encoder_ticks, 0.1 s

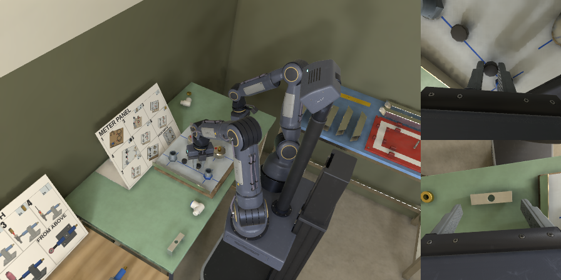R joints -21 14 -33 117 -15 66 3, 303 -281 78, -31 2 -95, 5 100 0, 102. L joints -55 31 -29 110 -4 52 166, 372 43 85, 0 0 -100, -70 -72 0, 23. Torso joints 480. Base. Camera -79 997 1296, 28 -65 -70, -87 -48 10
1805,2210,1674,3381,1878,2801,2077,102,1427,2398,1718,3305,2000,2637,3942,23,480,0,0,2048

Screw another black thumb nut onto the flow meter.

1804,2209,1674,3381,1878,2802,2077,102,1413,2410,1695,3310,2018,2624,3926,0,479,0,0,2048
